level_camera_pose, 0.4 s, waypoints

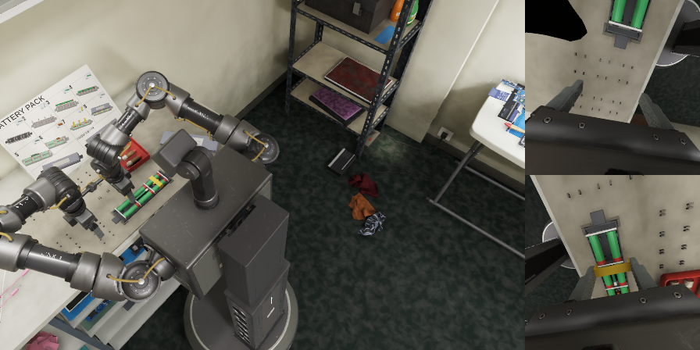R -499 1231 717, 0 100 0, -77 0 63, 59. L -593 1217 587, 0 100 0, 77 0 -63, 100. Base. Camera 2172, 0 84 54, 100 0 0
R375808429500600500423500563059 L352804397500600500577500437100 B500500500

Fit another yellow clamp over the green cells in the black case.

R374813424500600500423500563050
